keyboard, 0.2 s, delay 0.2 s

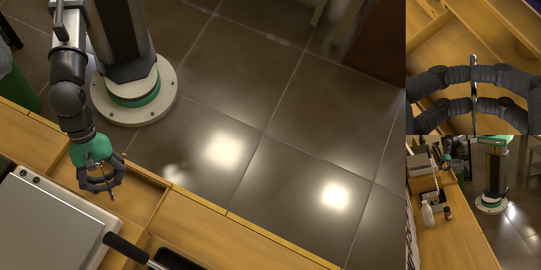R -221 894 254, 21 83 -51, -93 0 -38, 0, tips 18 -7 130, 18 4 130, -18 9 130, -18 -9 130. Camera 1110, 1 92 40, 100 -1 0

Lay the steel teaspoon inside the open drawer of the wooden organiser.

> a1 s2 q1 j1
